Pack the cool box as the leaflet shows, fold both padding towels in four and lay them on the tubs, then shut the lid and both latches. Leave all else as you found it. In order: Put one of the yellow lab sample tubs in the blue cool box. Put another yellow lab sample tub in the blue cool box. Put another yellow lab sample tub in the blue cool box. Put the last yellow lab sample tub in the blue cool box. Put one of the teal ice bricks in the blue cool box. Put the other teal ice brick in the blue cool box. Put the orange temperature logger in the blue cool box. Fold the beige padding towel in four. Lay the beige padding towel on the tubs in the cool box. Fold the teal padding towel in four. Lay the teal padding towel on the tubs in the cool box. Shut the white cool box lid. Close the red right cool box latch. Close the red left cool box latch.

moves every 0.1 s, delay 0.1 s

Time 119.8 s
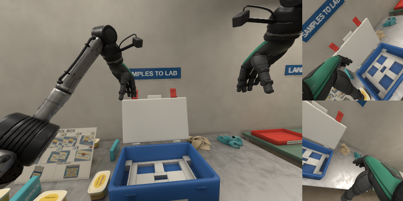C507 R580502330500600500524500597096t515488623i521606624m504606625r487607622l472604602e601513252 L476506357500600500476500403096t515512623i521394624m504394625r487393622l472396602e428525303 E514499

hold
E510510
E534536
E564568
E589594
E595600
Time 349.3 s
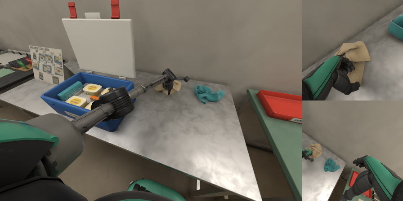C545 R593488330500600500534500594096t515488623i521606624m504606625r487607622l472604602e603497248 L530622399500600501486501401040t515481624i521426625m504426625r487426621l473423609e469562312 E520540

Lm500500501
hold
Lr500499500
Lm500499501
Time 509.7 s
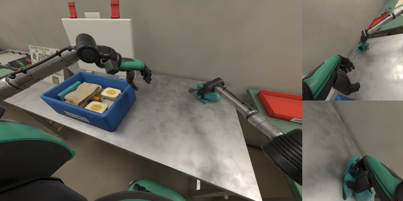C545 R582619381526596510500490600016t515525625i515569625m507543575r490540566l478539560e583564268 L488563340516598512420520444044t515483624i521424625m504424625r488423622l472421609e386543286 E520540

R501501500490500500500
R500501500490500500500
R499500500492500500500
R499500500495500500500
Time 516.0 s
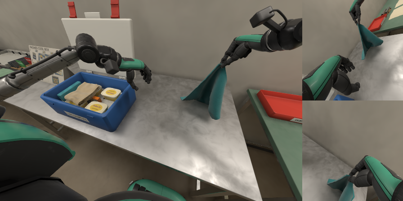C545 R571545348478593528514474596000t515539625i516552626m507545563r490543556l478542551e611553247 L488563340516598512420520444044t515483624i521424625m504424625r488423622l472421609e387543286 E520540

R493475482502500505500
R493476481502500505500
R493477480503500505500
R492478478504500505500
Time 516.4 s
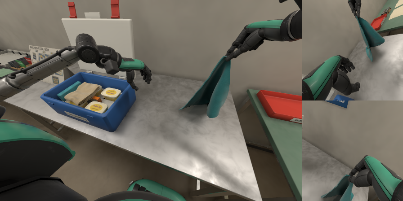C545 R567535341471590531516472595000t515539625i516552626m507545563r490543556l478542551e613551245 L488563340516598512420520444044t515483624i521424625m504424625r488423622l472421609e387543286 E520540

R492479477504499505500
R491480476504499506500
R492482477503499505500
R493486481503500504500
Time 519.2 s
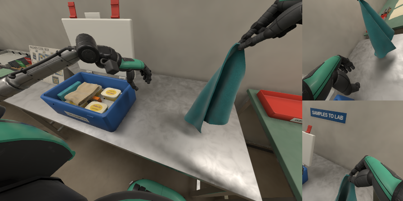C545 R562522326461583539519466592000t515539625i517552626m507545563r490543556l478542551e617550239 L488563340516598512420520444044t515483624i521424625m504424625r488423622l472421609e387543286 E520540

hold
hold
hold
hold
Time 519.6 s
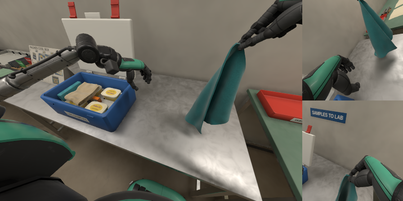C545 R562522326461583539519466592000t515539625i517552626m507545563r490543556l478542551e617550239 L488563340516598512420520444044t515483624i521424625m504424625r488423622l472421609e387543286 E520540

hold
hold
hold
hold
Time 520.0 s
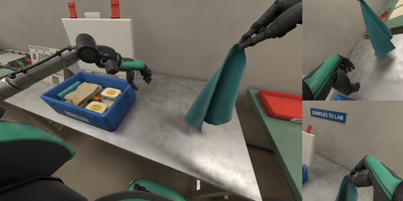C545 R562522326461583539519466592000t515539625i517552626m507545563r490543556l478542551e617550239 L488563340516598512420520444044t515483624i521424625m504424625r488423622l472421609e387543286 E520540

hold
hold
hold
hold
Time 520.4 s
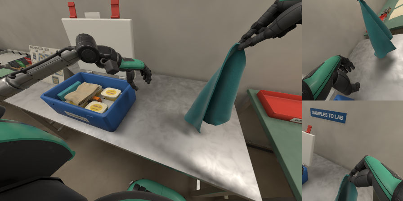C545 R562522326461583539519466592000t515539625i517552626m507545563r490543556l478542551e617550239 L488563340516598512420520444044t515483624i521424625m504424625r488423622l472421609e387543286 E520540

hold
hold
hold
hold
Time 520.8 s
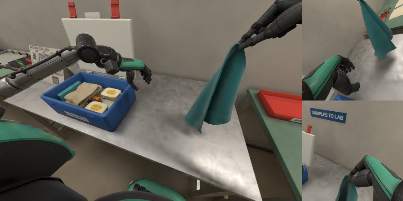C545 R562522326461583539519466592000t515539625i517552626m507545563r490543556l478542551e617550239 L488563340516598512420520444044t515483624i521424625m504424625r488423622l472421609e387543286 E520540

hold
hold
hold
hold
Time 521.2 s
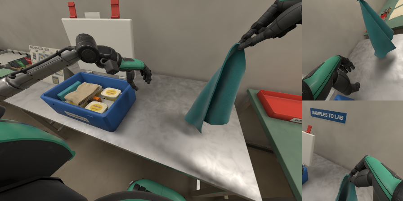C545 R562522326461583539519466592000t515539625i517552626m507545563r490543556l478542551e617550239 L488563340516598512420520444044t515483624i521424625m504424625r488423622l472421609e387543286 E520540

hold
hold
R499499502 L502502503499497498500
R498499504500501500500 L504505505499494496500
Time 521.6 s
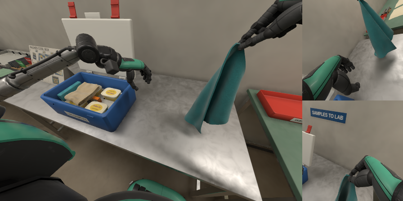C545 R562522326461583539519466592000t515539625i517552626m507545563r490543556l478542551e617550239 L488563340517598512420520443044t515483624i521424625m504424625r488423622l472421609e386543286 E520540

R497499506500503500500 L506508508498491493500
R496498507501504500500 L508510509498488491500
R496497508501504500500 L510512509498487491500
R496498509500504500500 L510513508498487491500
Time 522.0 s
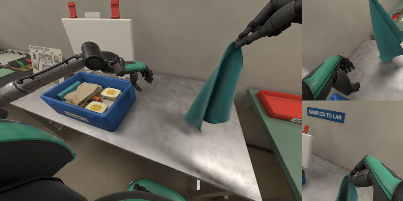C545 R560521329462583541523465591000t515539625i517552626m507545563r490543556l478542551e616550242 L491567343525596512431526432044t515483624i521424625m504424625r488423622l472421609e387545286 E520540

R496498509500504500500 L510513507498487491500
R496498508500504500500 L509513507498486490500
R496497507500504500500 L509513505498486490500
R496498507500504500500 L509512504498486491500
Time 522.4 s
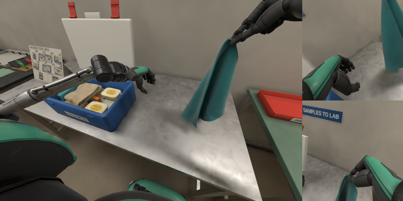C545 R559520333464583543528466590000t515539625i517552626m507545563r490543556l478542551e614549246 L495572346535593515450532420044t515483624i521424625m504424625r488423622l472421609e389551287 E520540

R495498507500504500500 L509511503498487491500
R495497508500504500500 L510510503498487491500
R495498508500504500500 L509510502497487491500
R495498507501504500500 L509510501497486491500
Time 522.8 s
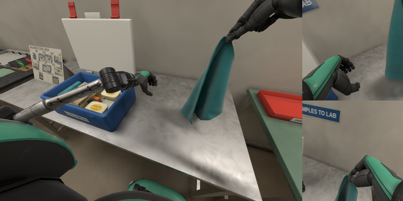C545 R557519336467583544533466588000t515539625i517552626m507545563r490543556l478542551e612547250 L500576348544588519470534411044t515483624i521424625m504424625r488423622l472421609e392559287 E520540

R496497507501504500500 L509510500498486491500
R496497507500505500500 L510510498498487491500
R496497508500504500500 L510509497498487491500
R496497508500504500500 L510509496498486491500
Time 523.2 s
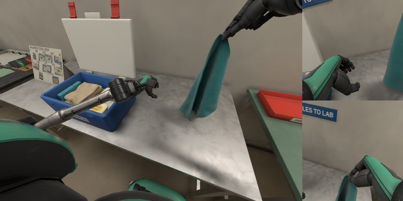C545 R555519339470583547538466586000t515539625i517552626m507545563r490543556l478542551e609546254 L504580348551582525492533406044t515483624i521424625m504424625r488423622l472421609e398570286 E520540

R497497507500504500500 L509509495498486491500
R497497507500504500500 L509509494498487491500
R497497507500504500500 L510508493497487491500
R496497507500504500500 L510507493497487491500
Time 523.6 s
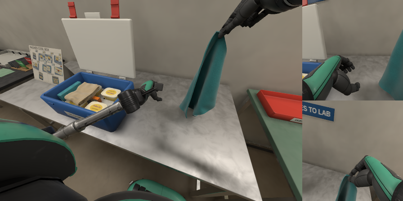C545 R554518342472583548543466584000t515539625i517552626m507545563r490543556l478542551e607544257 L508584346556576533515530406044t515483624i521424625m504424625r488423622l472421609e406581283 E520540

R495497508500504500500 L511507492497487491500
R495497508501504500500 L511507491498486491500
R495497508501504500500 L511507489498486491500
R496498508500504500500 L510507488498487491500
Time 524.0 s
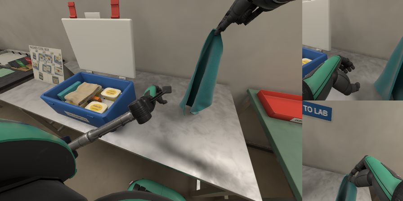C545 R552517346475583550547466581000t515539625i517552626m507545563r490543556l478542551e604542260 L512586343558570541537523410044t515483624i521424625m504424625r488423622l472421609e416591279 E520540

R496497507500504500500 L510506487498487492500e525515490
R496497507500504500500 L511505486497487491500
R495498507500504500500 L512505484497487491500
R495498508500504500500 L512505483497487491500
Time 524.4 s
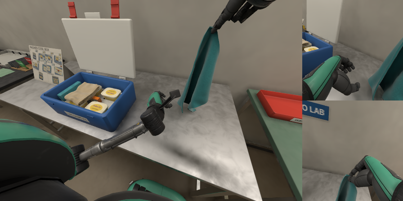C545 R551516349478583551552466578000t515539625i517552626m507545563r490543556l478542551e601540264 L517589338559564550555513418044t515483624i521424625m504424625r488423622l472421609e427598274 E520540

R496497508500504500500 L513504482498486491500
R497497508500504500500 L512504482498487491500
R497498506501504500500 L510503484498489493500
R498498504 L506502488498492495500
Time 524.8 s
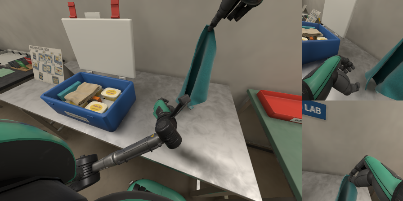C545 R549515353480583552556466575000t515539625i517552626m507545563r490543556l478542551e598538267 L521590331556558559571503429044t515483624i521424625m504424625r488423622l472421609e438603268 E520540

L503500494499496497500
hold
hold
L500500500
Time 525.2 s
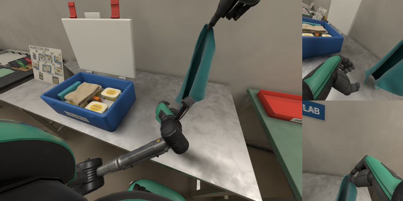C545 R549515353481583553557465574000t515539625i517552626m507545563r490543556l478542551e597537268 L522591329555557561575500433044t515483624i521424625m504424625r488423622l472421609e443604265 E520540

hold
hold
hold
hold
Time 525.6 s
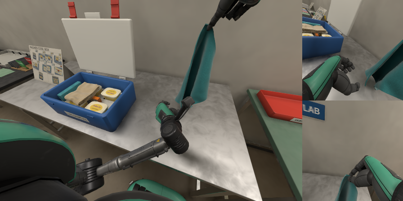C545 R549515353481583553557465574000t515539625i517552626m507545563r490543556l478542551e597537267 L523591329555557561574500433044t515483624i521424625m504424625r488423622l472421609e443604265 E520540

hold
hold
hold
hold
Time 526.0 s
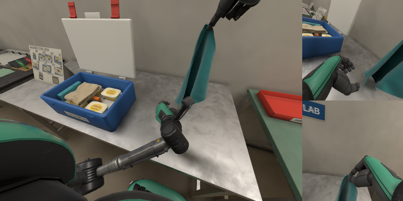C545 R549515353481583553557465574000t515539625i517552626m507545563r490543556l478542551e597537267 L523591329555557561574500433044t515483624i521424625m504424625r488423622l472421609e443604265 E520540

hold
hold
hold
hold
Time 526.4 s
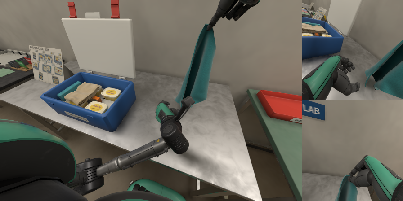C545 R549515353481583553557465574000t515539625i517552626m507545563r490543556l478542551e597537267 L523591329555557561574500433044t515483624i521424625m504424625r488423622l472421609e443604265 E520540

hold
hold
hold
hold
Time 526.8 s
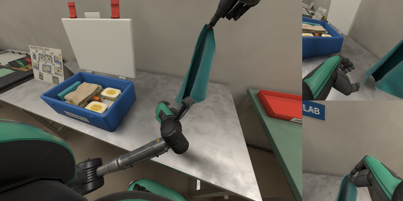C545 R549515353481583553557465574000t515539625i517552626m507545563r490543556l478542551e597537267 L523591329555557561574500433044t515483624i521424625m504424625r488423622l472421609e443604265 E520540

hold
hold
hold
hold
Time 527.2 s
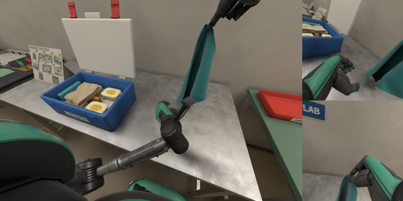C545 R549515353481583553557465574000t515539625i517552626m507545563r490543556l478542551e597537267 L523591329555557561574500433044t515483624i521424625m504424625r488423622l472421609e443604265 E520540

hold
hold
hold
hold
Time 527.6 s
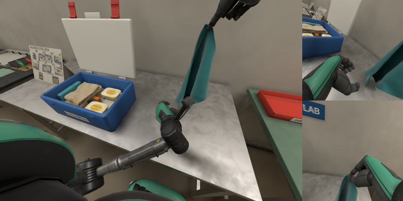C545 R549515353481583553557465574000t515539625i517552626m507545563r490543556l478542551e597537267 L523591329555557561574500433044t515483624i521424625m504424625r488423622l472421609e443604265 E520540

hold
hold
hold
hold
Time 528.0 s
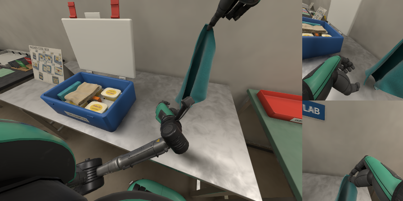C545 R549515353481583553557465574000t515539625i517552626m507545563r490543556l478542551e597537267 L523591329555557561574500433044t515483624i521424625m504424625r488423622l472421609e443604265 E520540

hold
hold
hold
hold
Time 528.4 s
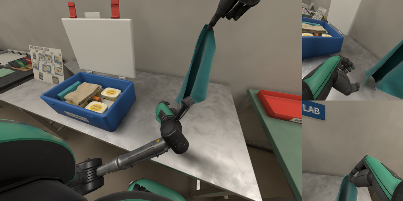C545 R549515353481583553557465574000t515539625i517552626m507545563r490543556l478542551e597537267 L523591329555557561574500433044t515483624i521424625m504424625r488423622l472421609e443604265 E520540

hold
hold
L503500500500499500500t500499500r500502500l500502500
L507502500500498500500t500494500i500502500m500501500e508499504
L513504501500497500500t500498500m500502500
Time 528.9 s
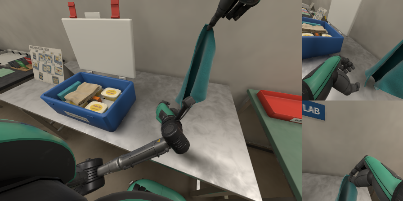C545 R549515353481583553557465574000t515539625i517552626m507545563r490543556l478542551e597537267 L523591329554557561575500434044t515482624i521424625m504424625r488424622l472422609e443604265 E520540

L516506503500496500500t500496500i500502500m500501500
R500500500499500500500 L516507505500495500500t500502500m500501500
L515507506500494500500
L514508508500495500500
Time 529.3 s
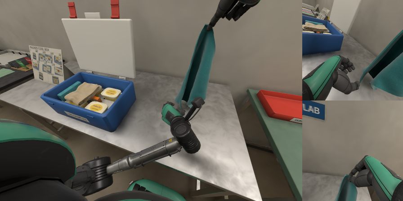C545 R549515353481583552557466575000t515539625i517552626m507545563r490543556l478542551e597537268 L529594331550557565579500439039t515480624i521426625m504425625r488425622l472423609e450604267 E520540

L513509509500496500500
L511509510500496500500
L509509510500497500500
L507509511500497500500
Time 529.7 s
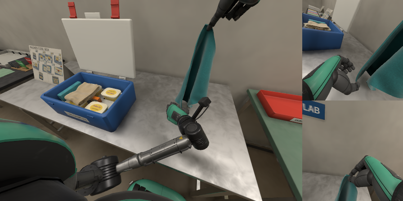C545 R549515353481583552557466575000t515539625i517552626m507545563r490543556l478542551e596537268 L534597335546557568583500444040t515481624i521426625m504426625r488425622l472423609e458603267 E520540

L506509512500497500500
L505507510
L503505507500499500500
L501502504
